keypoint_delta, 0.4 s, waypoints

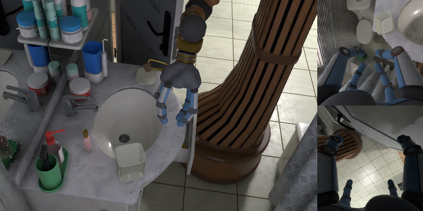R 142 738 1723, -11 99 -13, -10 12 99, 195, tips 0 -110 179, 109 0 179, 0 109 179, -109 0 179. L 91 824 714, -15 86 -49, -70 26 66, 49, tips 0 35 179, 34 0 179, 0 -34 179, -35 0 179. Camera 1942, 4 73 68, 100 -6 0

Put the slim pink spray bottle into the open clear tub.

R500500500500500500500500500 L477507515485496505478490488t500500500i500500500m500500500r500500500
